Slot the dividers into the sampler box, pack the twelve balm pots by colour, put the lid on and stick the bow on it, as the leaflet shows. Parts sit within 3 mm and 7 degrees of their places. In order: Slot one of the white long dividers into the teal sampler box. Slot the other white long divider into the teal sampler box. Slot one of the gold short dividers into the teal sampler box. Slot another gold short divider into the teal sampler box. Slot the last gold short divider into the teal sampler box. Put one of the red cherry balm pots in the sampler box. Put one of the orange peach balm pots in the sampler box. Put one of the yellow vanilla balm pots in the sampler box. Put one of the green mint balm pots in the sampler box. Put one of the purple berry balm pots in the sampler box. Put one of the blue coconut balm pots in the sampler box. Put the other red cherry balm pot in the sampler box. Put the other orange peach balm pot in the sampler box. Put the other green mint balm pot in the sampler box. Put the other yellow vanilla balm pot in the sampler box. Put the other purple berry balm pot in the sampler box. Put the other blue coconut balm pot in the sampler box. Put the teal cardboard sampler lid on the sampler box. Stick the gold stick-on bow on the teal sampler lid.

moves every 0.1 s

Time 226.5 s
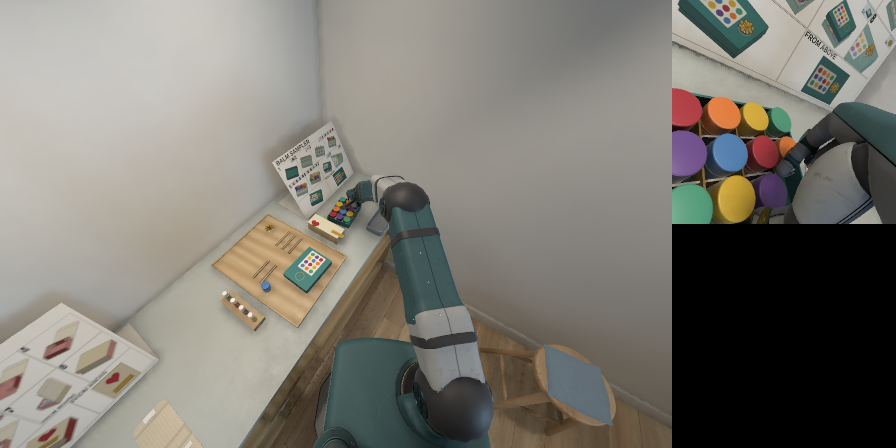C551 R521696429511599503472500596021t515522624i515571626m506545565e537590331 E509551

Ri500502500m500499505
R500498500m500499507
R500486500m500500506
R498472499t500497501i500502500m500500504
R491463491500498500500i500502500
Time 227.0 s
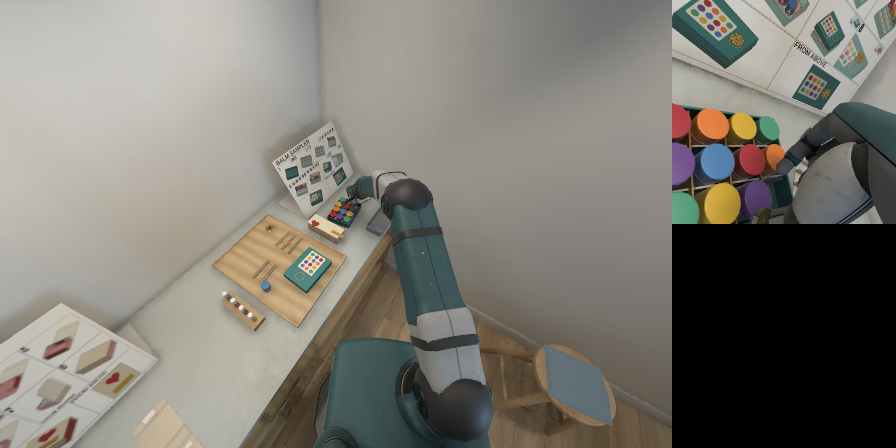C551 R521688429511599503472500596024t515520624i515573626m506544573e537586330 E509551

R482465481500496500500t500498500m500500502
R472478469500494500500
R465491460500493500500
R461499455500491500500
R460500454500491499500
